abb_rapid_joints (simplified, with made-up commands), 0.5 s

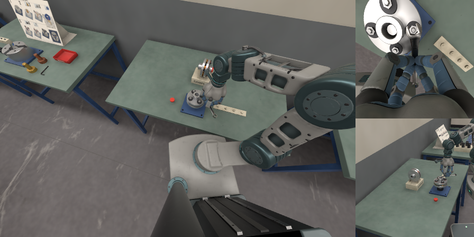R joints 91 -114 3 120 0 58 143, 340 -47 122, -1 0 -100, -50 -87 0, 7, tips 0 -13 157, 14 0 157, 0 13 158, -12 0 158. Torso joints 585. Base. Camera 0 157 684, 42 -4 -91, -9 -100 0
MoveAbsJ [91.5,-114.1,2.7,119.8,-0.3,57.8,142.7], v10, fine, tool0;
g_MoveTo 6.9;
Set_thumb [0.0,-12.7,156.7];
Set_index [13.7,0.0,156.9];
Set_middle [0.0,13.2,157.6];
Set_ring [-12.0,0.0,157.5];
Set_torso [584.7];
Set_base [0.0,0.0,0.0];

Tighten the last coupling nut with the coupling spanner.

MoveAbsJ [91.3,-112.4,2.1,120.5,-0.1,57.6,134.5], v20, fine, tool0;
g_MoveTo 0.0;
Set_thumb [0.0,16.6,135.6];
Set_index [-28.4,0.0,120.8];
Set_middle [0.0,-30.0,120.2];
Set_ring [30.1,0.0,120.2];
